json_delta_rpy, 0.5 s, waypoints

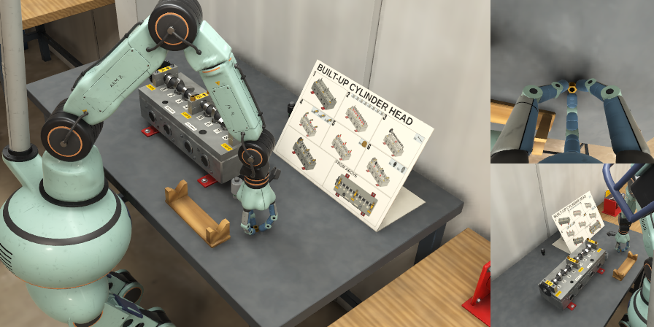R 288 -298 835, 1 -1 -100, -22 -98 0, 15, tips 0 -15 147, 14 8 147, -13 8 147. Base. Camera -476 -1208 1988, 49 61 -62, 79 -62 1

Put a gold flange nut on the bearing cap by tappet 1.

{"arm": {"position": {"x": -0.4, "y": -0.6, "z": 0.2}, "rotation": {"roll": 0.2, "pitch": 0.2, "yaw": -0.7}, "grip": 0.00, "thumb": {"thumb_x": 0.0, "thumb_y": 8.6, "thumb_z": -2.6}, "index": {"index_x": -9.4, "index_y": -5.4, "index_z": -4.0}, "middle": {"middle_x": 9.7, "middle_y": -5.8, "middle_z": -4.1}}, "base": {"forward": -0.3, "left": -0.3, "turn_left": 0.0}}
